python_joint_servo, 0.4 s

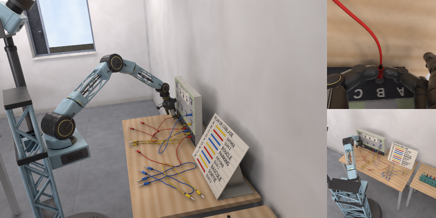R joints -23 55 -13 75 10 33 -62, 937 220 43, 32 0 -95, 30 95 10, 8, tips 0 -18 159, 30 96 176, 0 13 161, -30 96 176. Torso joints 471. Base. Camera -82 -1439 888, 45 81 -37, 86 -51 -7
arm.servo_j([-0.405, 0.969, -0.229, 1.301, 0.172, 0.571, -1.077])
arm.gripper.move(0.008)
arm.move_thumb(0.000, -0.018, 0.159)
arm.move_index(0.030, 0.096, 0.176)
arm.move_middle(0.000, 0.013, 0.161)
arm.move_ring(-0.030, 0.096, 0.176)
torso.move(0.471)
base.move(0.000, 0.000, 0.000)

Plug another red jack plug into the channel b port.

arm.servo_j([-0.438, 0.947, -0.249, 1.371, 0.162, 0.489, -1.055])
arm.gripper.move(0.002)
arm.move_thumb(0.000, -0.017, 0.158)
arm.move_index(0.030, 0.125, 0.157)
arm.move_middle(0.000, 0.007, 0.160)
arm.move_ring(-0.030, 0.125, 0.157)
